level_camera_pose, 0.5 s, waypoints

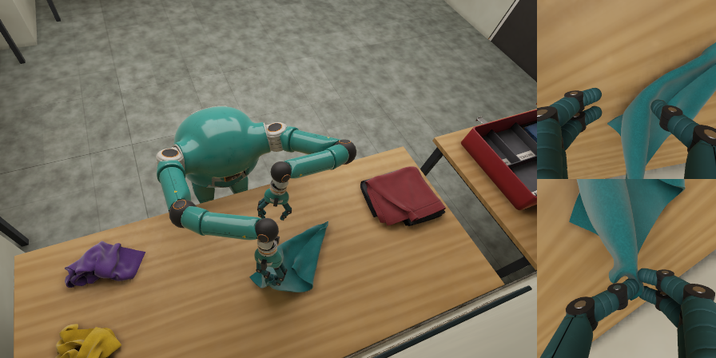R 97 1143 356, 12 94 -31, 93 -22 -31, 0, tips 0 5 141, 12 20 145, -12 21 145. L 115 1177 610, -3 98 -20, 99 0 -14, 55, tips 0 37 146, 12 -36 146, -12 -36 146. Base. Camera 2130, 7 83 55, 100 -8 0
R524786339512594469593478469000t500500500i500500500m500500500 L529794403497598480599500486055t500500500i500500500m500500500 B500500500

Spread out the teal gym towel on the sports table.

R530784337520592466580465451000t500519486i500484495m500482494 L520804389500596472600500500055
